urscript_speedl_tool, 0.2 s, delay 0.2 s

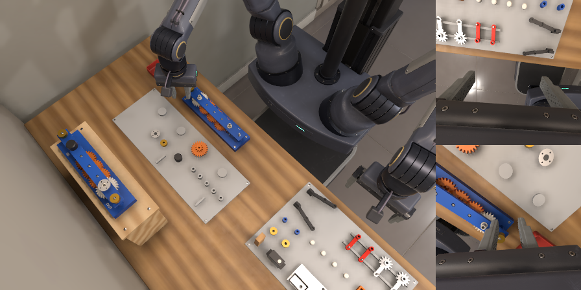R -151 897 567, 0 100 -1, -100 0 7, 32. L 323 821 215, 0 100 0, -70 0 71, 110. Base. Camera 990, -4 91 41, 100 4 0

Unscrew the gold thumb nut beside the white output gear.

speedl(in_tool([-0.072, -0.023, 0.018, 0.00, 0.00, 0.66]), a=5) # right
rq_move(181) # right
speedl(in_tool([0.000, 0.000, 0.000, 0.00, 0.00, 0.00]), a=5) # left
rq_move(0) # left
set_base([0.000, 0.000, 0.00])
